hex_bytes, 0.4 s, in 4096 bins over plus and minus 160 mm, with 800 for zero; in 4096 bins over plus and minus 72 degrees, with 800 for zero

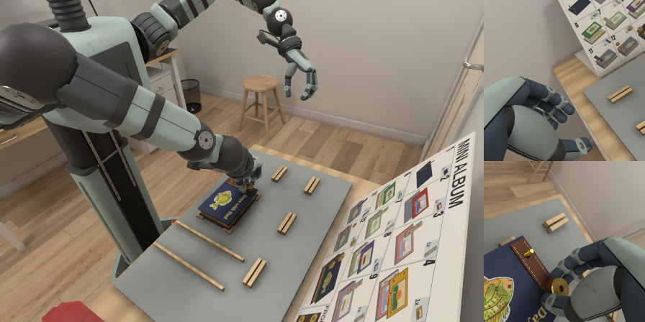R -26 481 491, -1 100 1, 42 0 91, 16, tips 13 25 104, 19 52 104, 5 55 105, -8 34 53. L 121 341 686, -23 91 -35, -83 0 56, 30, tips 13 -18 104, 18 -61 105, 3 -61 105, -11 -61 102. Base. Camera 534, -5 63 77, 100 8 0

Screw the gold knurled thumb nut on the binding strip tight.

7FF80C7FD806801B16FF08008008007FF7EF7F78017E87F78008017E08028057FE8008008009FE800800800800800800800800800800800800800800800
